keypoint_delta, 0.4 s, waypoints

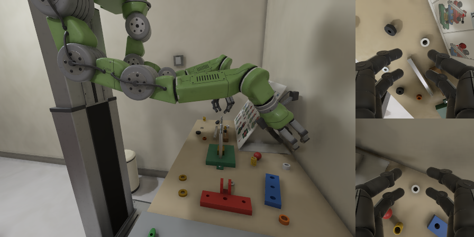R 351 238 494, 61 78 10, 14 1 -99, 36, tips 18 -26 147, 18 26 147, -18 26 147, -18 -26 147. L 243 238 924, 0 100 -1, 70 0 -72, 37, tips 19 26 146, 18 -27 147, -18 -26 147, -18 26 146. Base. Camera 345, -2 28 96, 100 6 0

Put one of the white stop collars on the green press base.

R506576506512496488504495487i500500500m500500500r500499500 L499501498497500503503499496i500500500m500500500r500500500 B500500500
